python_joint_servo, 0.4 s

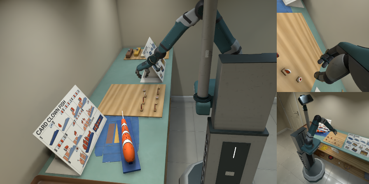R joints -68 26 115 -7 -32, 277 536 1000, 37 8 -92, -6 100 6, 22, tips 15 28 124, 24 66 125, 6 65 125. Torso joints 673. Base. Camera -951 293 1637, 83 20 -52, 17 -98 -9
arm.servo_j([-1.195, 0.461, 2.001, -0.116, -0.554])
arm.gripper.move(0.022)
arm.move_thumb(0.015, 0.028, 0.124)
arm.move_index(0.024, 0.066, 0.125)
arm.move_middle(0.006, 0.065, 0.125)
torso.move(0.673)
base.move(0.000, 0.000, 0.000)

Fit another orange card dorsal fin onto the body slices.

arm.servo_j([-1.195, 0.503, 2.010, -0.168, -0.554])
arm.gripper.move(0.057)
arm.move_thumb(0.015, 0.008, 0.124)
arm.move_index(0.024, 0.085, 0.125)
arm.move_middle(0.006, 0.084, 0.125)
